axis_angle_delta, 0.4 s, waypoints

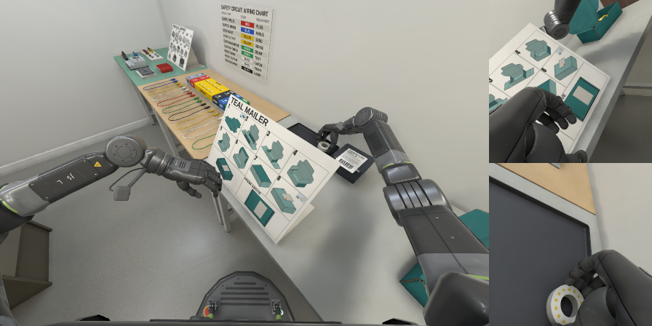R 665 -361 874, -2 7 -100, 94 33 0, 52, tips 15 8 124, 21 73 126, 4 78 125, -12 71 121, -28 90 109. L 342 114 966, 0 -26 -96, 0 96 -26, 38, tips 15 -20 124, 21 -73 125, 4 -73 125, -12 -73 121, -28 -75 109. Base. Camera 92 1 1383, 67 1 -75, 1 -100 0

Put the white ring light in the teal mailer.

right position: -0.7 0.9 4.6; gripper: 3.4; thumb: 0.1 1.7 -0.1; index: 0.0 -0.8 -0.2; middle: 0.0 -0.6 0.0; ring: 0.0 -0.1 0.0; little: 0.0 -0.1 0.0
left position: 0.0 0.0 0.0; rotation: 0.37 -0.93 0.01 0.1; thumb: 0.0 0.0 0.0; middle: -0.1 0.0 0.0; ring: 0.0 0.1 0.0; little: 0.0 0.1 0.0
base: 0.0 0.0 0.0
